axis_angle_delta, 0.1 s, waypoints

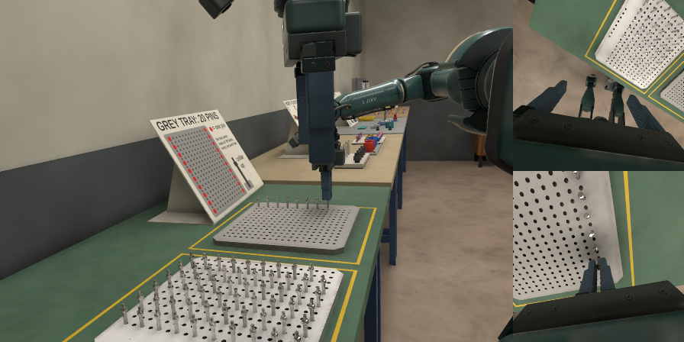R 311 -470 52, 0 0 -100, -32 -95 0, 7. L 397 126 268, 0 0 -100, 0 -100 0, 110. Base. Camera 436 520 319, 5 -98 -19, -100 -4 -7

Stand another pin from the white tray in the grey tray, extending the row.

right position: 0.0 0.0 -0.5; rotation: 0.20 0.15 -0.97 0.7; gripper: 0.0
base: 0.0 0.0 0.0
